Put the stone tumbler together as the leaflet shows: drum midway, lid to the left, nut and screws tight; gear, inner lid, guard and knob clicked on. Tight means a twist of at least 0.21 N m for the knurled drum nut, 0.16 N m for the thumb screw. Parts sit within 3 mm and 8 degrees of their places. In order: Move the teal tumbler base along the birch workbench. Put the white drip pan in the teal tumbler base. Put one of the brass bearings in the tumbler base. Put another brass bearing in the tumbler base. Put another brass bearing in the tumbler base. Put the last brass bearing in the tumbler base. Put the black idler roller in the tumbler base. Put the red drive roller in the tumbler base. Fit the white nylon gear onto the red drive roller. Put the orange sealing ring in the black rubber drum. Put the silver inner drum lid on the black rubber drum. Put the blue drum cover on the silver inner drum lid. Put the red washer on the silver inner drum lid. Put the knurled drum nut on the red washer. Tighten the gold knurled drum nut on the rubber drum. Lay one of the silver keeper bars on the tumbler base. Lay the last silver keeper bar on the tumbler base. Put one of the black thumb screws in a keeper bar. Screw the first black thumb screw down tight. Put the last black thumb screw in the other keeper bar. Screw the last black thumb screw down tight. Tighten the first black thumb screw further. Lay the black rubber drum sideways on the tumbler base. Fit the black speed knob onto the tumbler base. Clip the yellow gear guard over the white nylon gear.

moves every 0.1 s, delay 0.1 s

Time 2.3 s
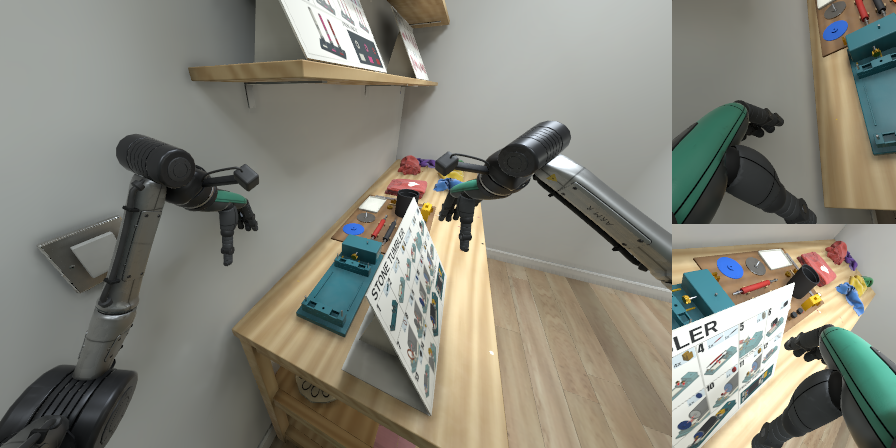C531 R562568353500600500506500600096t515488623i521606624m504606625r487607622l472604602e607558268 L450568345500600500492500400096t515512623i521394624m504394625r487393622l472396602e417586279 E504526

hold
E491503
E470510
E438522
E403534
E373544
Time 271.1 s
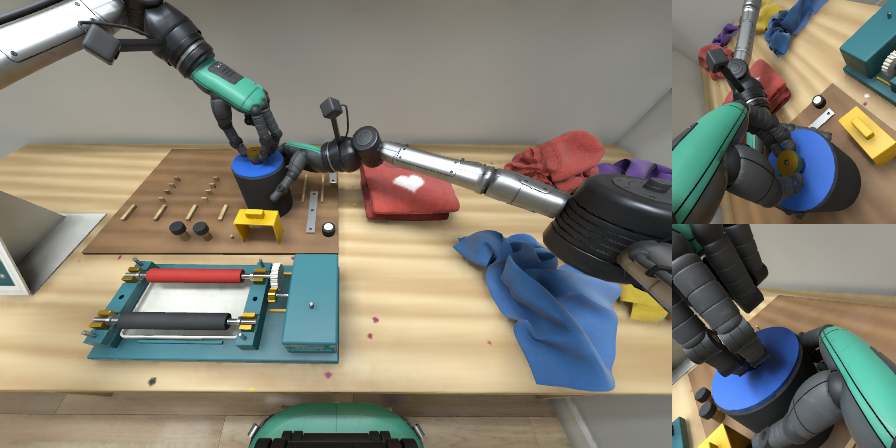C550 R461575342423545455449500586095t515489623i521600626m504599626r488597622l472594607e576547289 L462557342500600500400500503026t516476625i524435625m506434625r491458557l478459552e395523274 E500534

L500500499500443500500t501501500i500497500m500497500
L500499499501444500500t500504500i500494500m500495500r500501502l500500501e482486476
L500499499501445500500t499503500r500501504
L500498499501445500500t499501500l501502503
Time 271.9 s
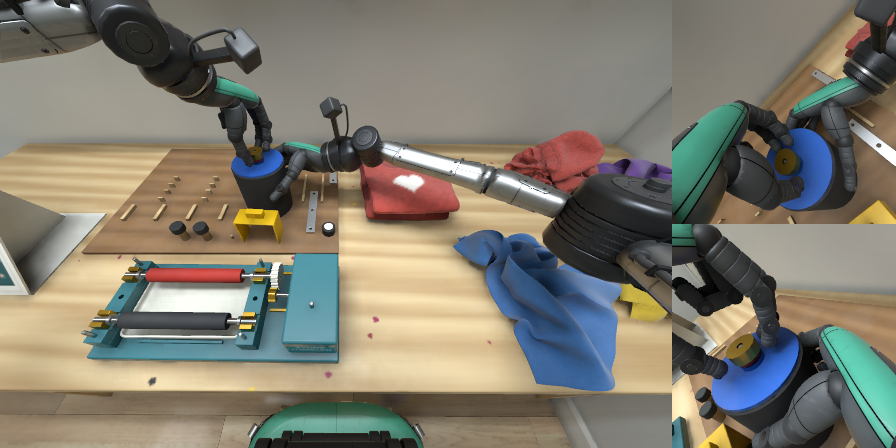C550 R461575342423545455449500586095t515490623i521600626m504599626r488597622l472594607e576547289 L463557342501600499494499400036t515479625i524428625m506428625r491460564l479461557e392511268 E500534

L500499500501458502500
Ll500500502
L499499500500495501500
hold
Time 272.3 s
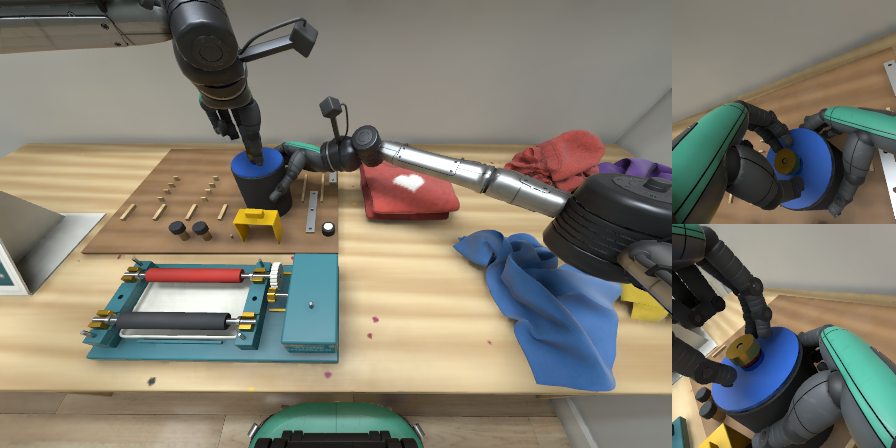C550 R461575342423545455449500586095t515490623i521600626m504599626r488597622l472594607e576547289 L463557342500600500540500408036t515479625i524428625m506428625r490460566l478461559e398508273 E500534

hold
L500499500500477500500
Rt498539500m501478499r500493501 L500499500499456500500t500496500i500502500m500503500e535490521
L501499499500453501500t500494500i500505500m500505500
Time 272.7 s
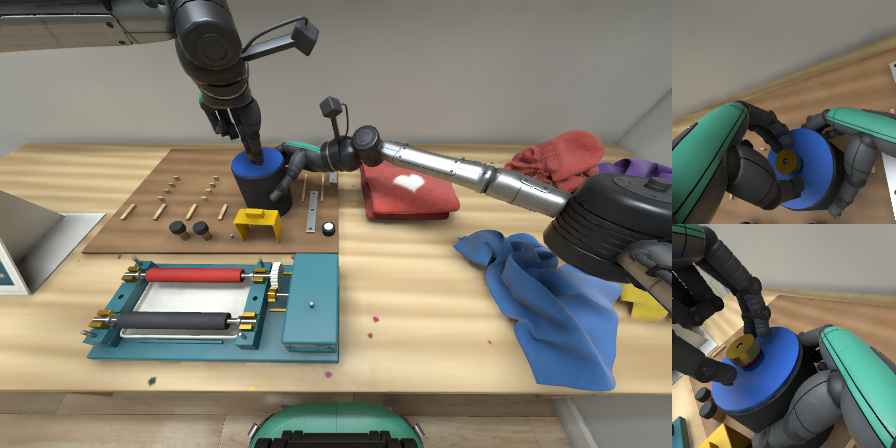C550 R462575342423545455449500586095t515490623i521600626m504599626r488597622l472594607e576547289 L462557342501600500550499413036t515479625i524428625m506428625r490460566l478461560e401507275 E500534

L501499499500466501500m500505500e531490514
L499500499500491501500t500495500i500505500m500502500e511489501
L499499499500517500500t500495500i499500500m500500499
L499500499500539500500t499500500m500501500
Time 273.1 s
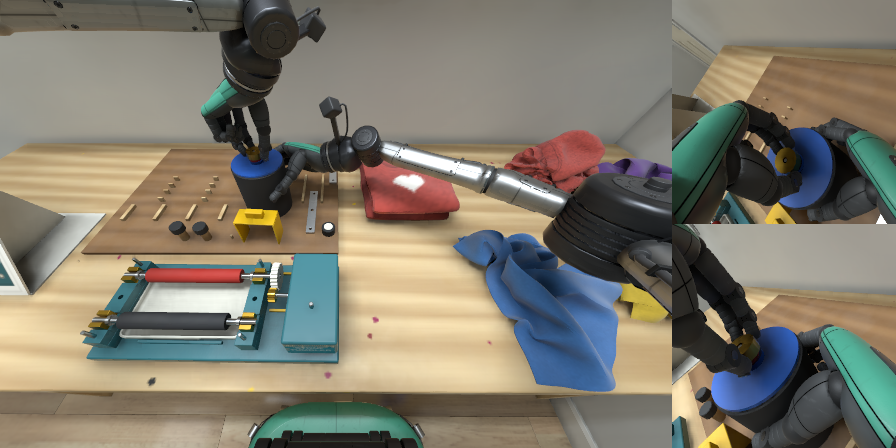C550 R461575342423545455449500586095t515490623i521600626m504599626r488597622l472594607e576547289 L462557342500600500581500441025t516472625i524433625m506431626r490460566l478461560e410502279 E500534

L500500500500552500500t499495498i499503499m500504499l501500499
L499500500500558500500t499489497i500506499m500507498r500500497l501500497
L499500499500560500500t500485495i500507498m500508497
L499499499501559499500t500486496r500500497l501500497e467519474
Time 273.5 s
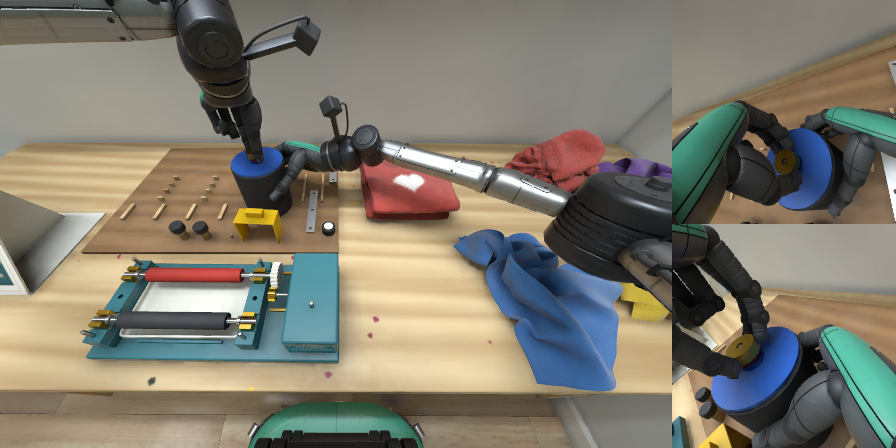C550 R461575342423545455449500586095t515490623i521600626m504599626r488597622l472594607e576547289 L463557342500600499532499405023t516472624i523434625m506432625r490460565l479461558e398507272 E500534

L499499500501558499500t500486496i499505499r500500497l501499498
L499499500501556499500l501499498
L500499501501554499500m500507498r500500497l500500498
L500499501500553499500l500500498
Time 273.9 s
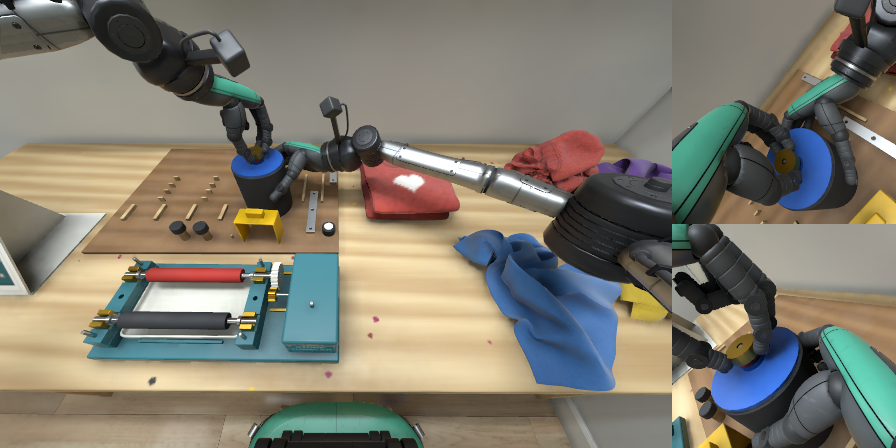C550 R461575342423545455449500586095t515490623i521600626m504599626r488597622l472594607e576547289 L462557342499600499446499416022t516471624i523435625m506433625r490460561l479460555e387516264 E500534

L500499501500554499500t499486496r500499497l500500498
L500499501500556499500
L501499501500558498500m500506498r500499498l500499498
L501499501500555498500
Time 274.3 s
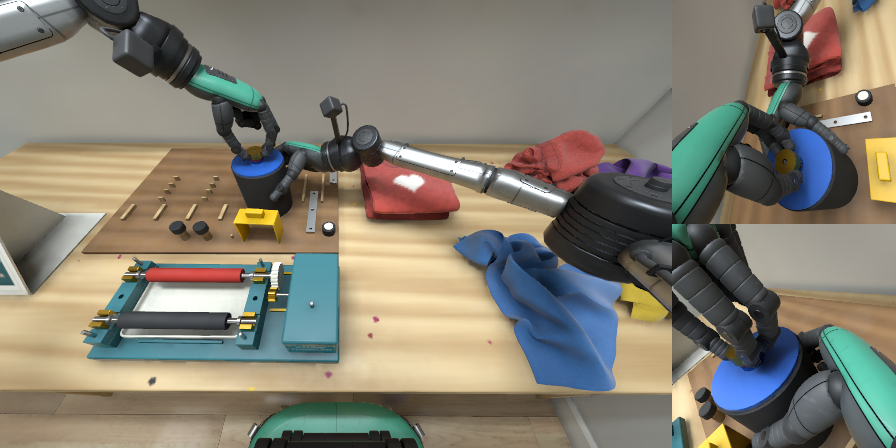C550 R462575342423545455449500586095t515490623i521600626m504599626r488598622l472594607e576547289 L462557342499600500406499465022t517472624i523435625m506433625r490459558l479460553e390521269 E500534

L502499501500545499500e532502527
L502499500500525499500t499492498i500503499m500503499
L502499500500498500500t500499500i500501500m500501500l500500501
L501500500500474500500t500501500i500499500m500499500
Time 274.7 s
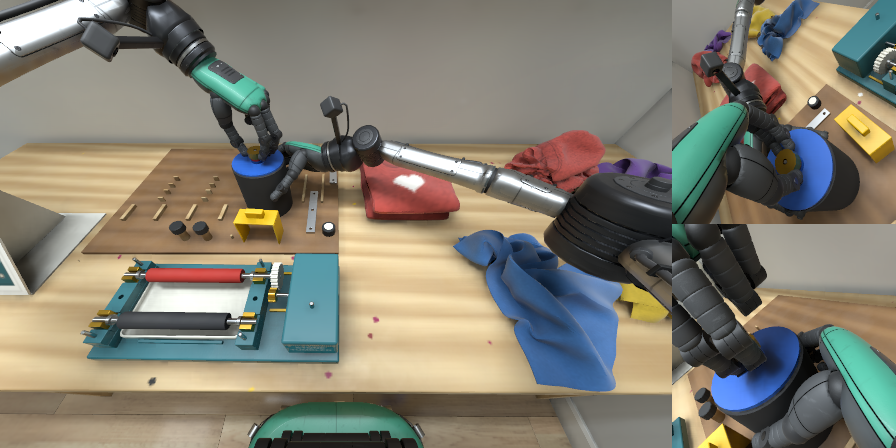C550 R462575342423545455449500586095t515490623i521600626m505599626r488597622l472594607e576547289 L462557342500600500403500524023t517472624i523435625m506433625r490459557l478459551e401523279 E500534

L500499500500455500500t499501500i500498500m500498500e470494473
Rt499539500i499471503m500478499 L500499499500446500500t499500499i500497500m500497500
L501499498500444500500t500501500i500497500m500496500
L501500499500445500500t500504500i500496500m500496500r500500502l500500502
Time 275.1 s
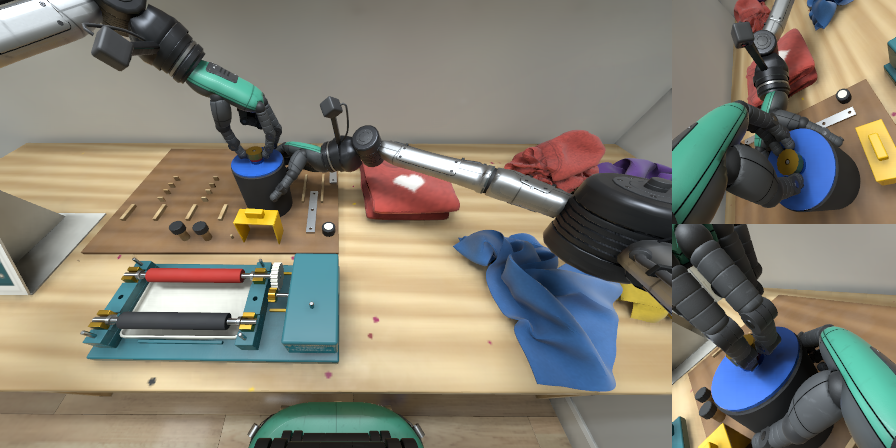C550 R461575342423545455449500586095t515490623i521600626m504599626r488597622l472594607e576547289 L462557342499600499407499463029t516476624i524433625m506431625r490459557l478459552e389520268 E500534

L501499500501445499500i500496500r500499504
L500499500501445500500t499502500r500501505l501502505e499483494
L500499500501444500500r500501503
L500499500500443501500r500500502l501501504e517478512
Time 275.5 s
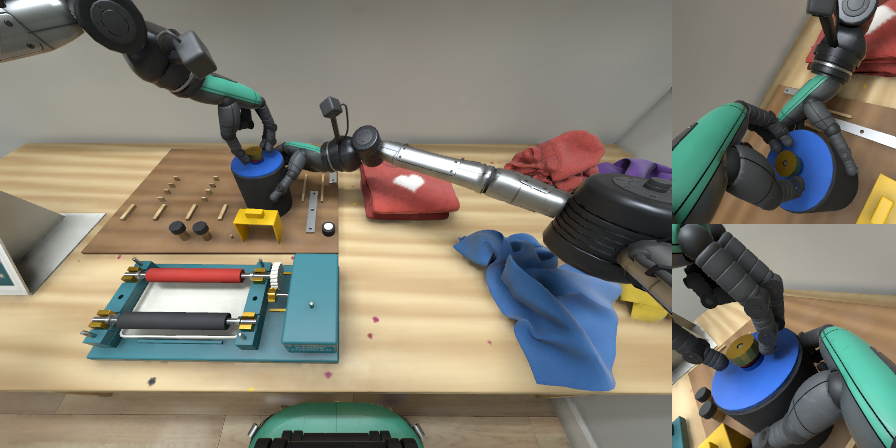C550 R461575342423545455449500586095t515490623i521601626m504599626r488597622l472594607e576547289 L463557342500600499450499414036t516479625i524429625m506428625r490459561l478460555e387517264 E500534

L500500500500442501500r500500502
L500499501500441501500r500500502e534478525
L500498501501440501500r500500502l500500501
L499498500500441502500t500497500i500501500m500502500r500500502
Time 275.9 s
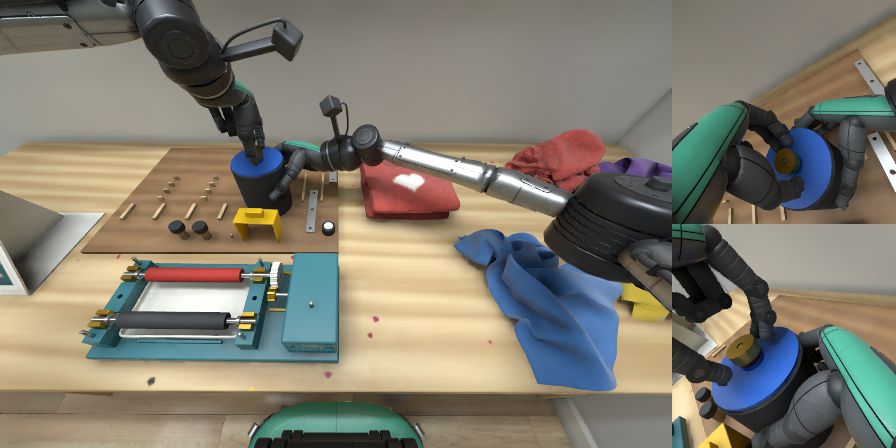C550 R461575342423545455449500586095t515490623i521601626m504599626r488597622l472594607e576547289 L463557342502600499537499407036t515479625i524428625m506428625r490459564l479461559e400506274 E500534

L500500499499450502500t500494500i500504500m500505500e542492525
L500500499499464502500e534488515
L500500499500489501500t500495500i500504500m500505500e515486502
L500499499500514501500t500495500i500504500m501500500
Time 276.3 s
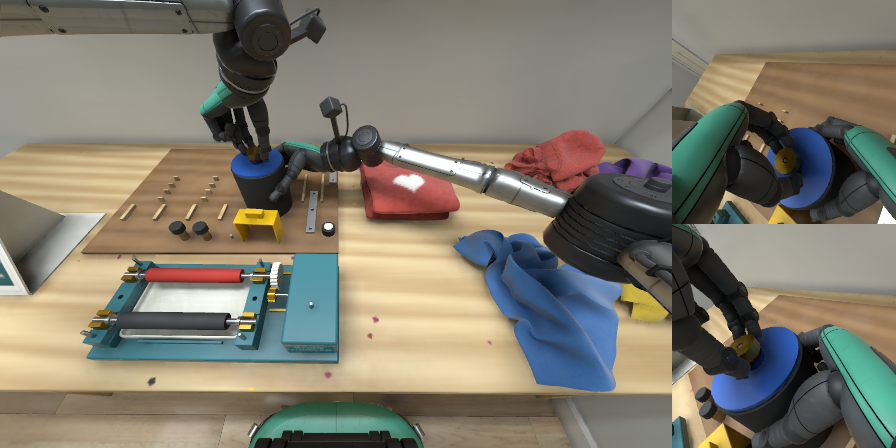C550 R461575342423545455449500586095t515490623i521601626m504599626r488597622l472594607e576547289 L462557342501600500582499443028t515474625i524431625m506431625r490459566l479461559e411504280 E500534

L499499499499537500500t500495500
L499499499500551500500t500497499i500501500m500503499
L499500499500558500500t500492497i499503499m499507498r500500498l500500498
L499500499500560500500t499487495i499505498m499509497r500500497l501500497
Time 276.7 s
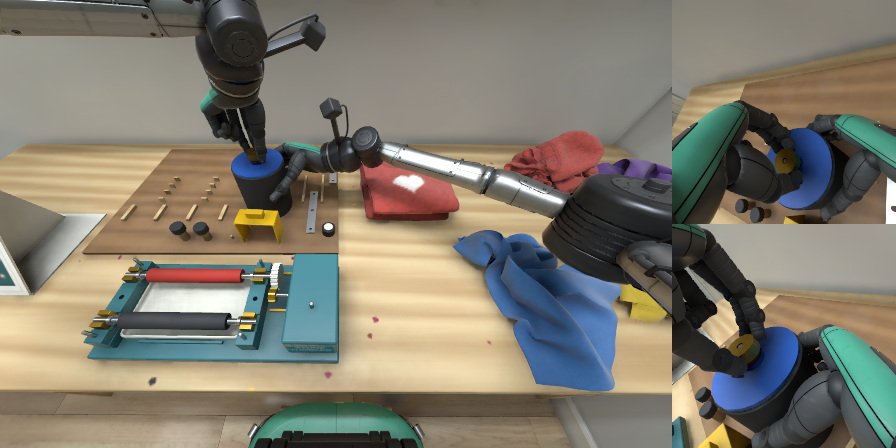C550 R461575342423545455449500586095t515490623i521601626m504599626r488597622l472594607e576547289 L463557342500600499544499410024t517472625i524433625m507431626r490459566l479461559e398506272 E500534

L499500500500559500500t499486496r500500497e465521474
L499499500501558499500r500500497l501499497
L499499500501556499500t498486496r500500497
L499499501500554499500r500500497l500500498
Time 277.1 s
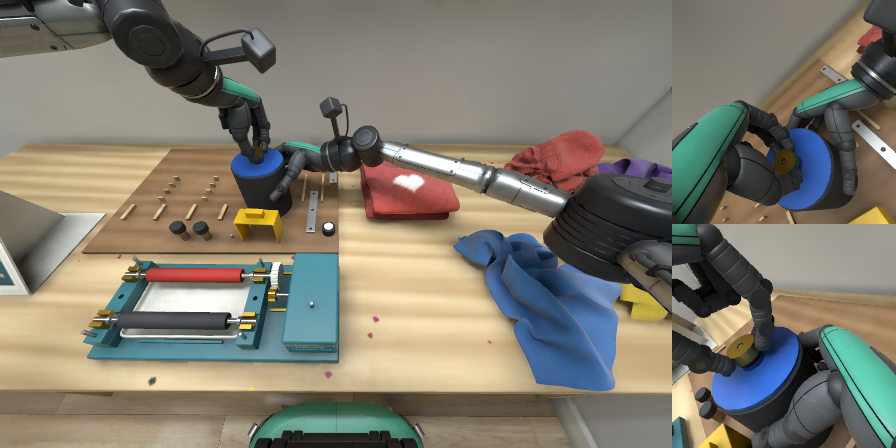C550 R461575342423545455449500586095t515490623i521601626m504599626r488597622l472594607e576547289 L463557342499600499474499403022t517471624i523435624m506433625r490459562l479461556e389512265 E500534

L499499501500553499500r500500497l500500498
L500499501500554499500
Rt498539500i500469503r501493501 L500499501500556498500t497486496r500499497l500499498
L501499501500558498500
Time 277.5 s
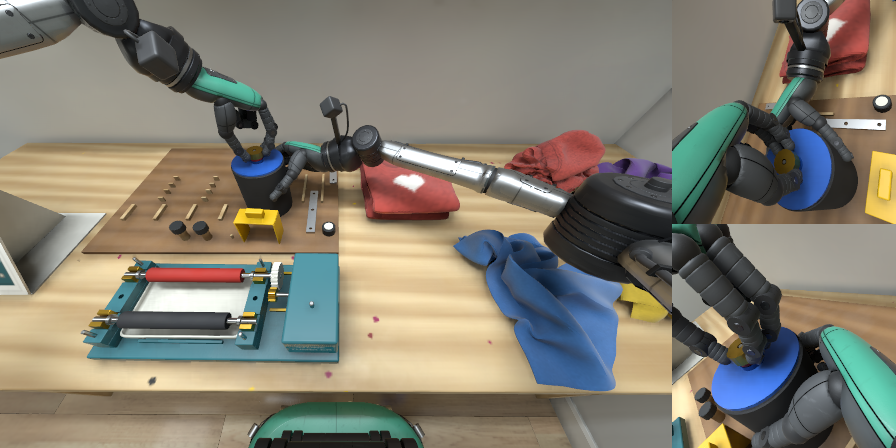C550 R462575343423545455449500586095t516490623i521601625m504599626r488597622l472594607e576547289 L462557342499600500411499455022t517471624i523435624m506433625r490459558l479460553e390521269 E500534

L501499501500555498500e532506532
L502499501500545499500r499499499l500499499
L502499501500527499500t498492498i500502500m500504499
L502499500500502500500t500499500i500501500m500501500r500500501l500500501
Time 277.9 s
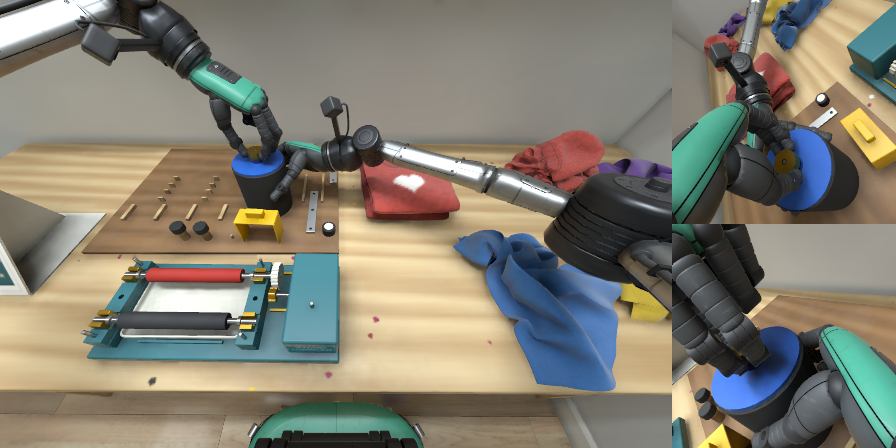C550 R462575343423545455450500586095t516490623i521601626m504599626r488597622l472594607e576547289 L462557342500600500402500521022t517471624i523435624m506433625r490458556l478459551e400523279 E500534

L501499500499477500500t500501500i500499500m500499500r501501501l500501501
L500500500499457500500t499501500i500498500m500498500e471495474
L500500500500446500500t499500499i500497500m500497500
L501499499500444500500t500500499i500497500m500497500
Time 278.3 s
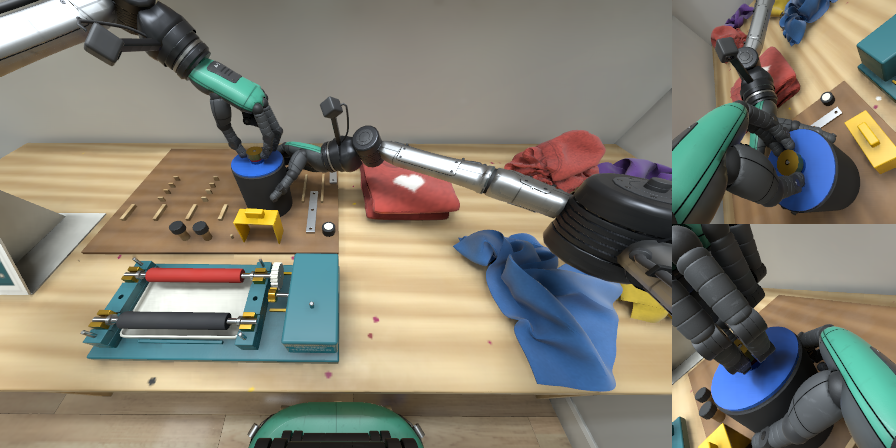C550 R462575342423545455449500586095t515490623i521600626m504599626r488597622l472594607e576547289 L462557342500600499400500494027t517475625i524434625m506432625r491459557l478460552e395522274 E500534

L501499498501445500500t501502500i500497500m500497500
L501499499501446500500i500499500e489483483
L501499499501447500500
L500499500500446500500t499501500i500499500r500501502l501501503
